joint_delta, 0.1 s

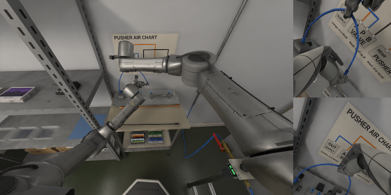R joints 96 12 -85 66 46 -66 84, 805 164 324, 26 2 -97, 96 7 26, 0, tips 17 43 135, 18 56 136, 7 49 67, -11 46 60. L joints 33 12 -30 91 -6 -56 127, 794 56 191, 60 -72 -34, -67 -69 28, 23, tips 14 -24 134, 17 -78 135, 7 -47 80, -11 -43 71. Torso joints 816. Base. Head 3 44. Camera 140 6 668, 71 4 -70, 5 -100 0

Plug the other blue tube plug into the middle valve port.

R500500500500501500500500t501515496i502487496m500500500r500500500 L514501485478496509521501t500500500i500500500m500500500r500499500 B500500500
